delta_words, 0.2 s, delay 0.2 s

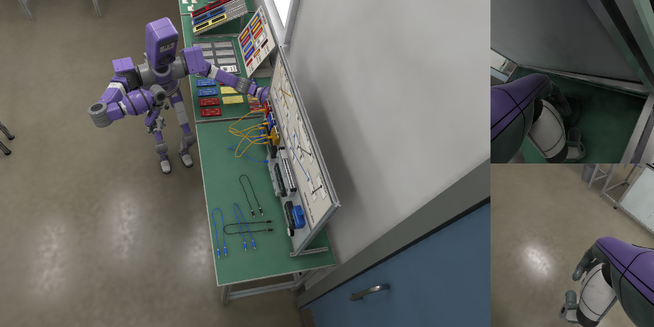R -347 1426 1055, 33 94 -4, -80 26 -54, 9, tips 18 30 106, 18 64 108, 6 44 74, -10 40 66. L 337 1573 1147, 16 98 -11, 33 5 94, 12, tips 18 -28 106, 18 -66 108, 6 -44 74, -10 -40 66. Base. Camera 1576, 7 85 52, 100 -8 0

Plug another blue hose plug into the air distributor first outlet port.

R right 0t500500500i500500501m500500500r500500500 L down 4 tipaway 1 tipleft 1 close 1t500500500m500500499r500500500 B500500500
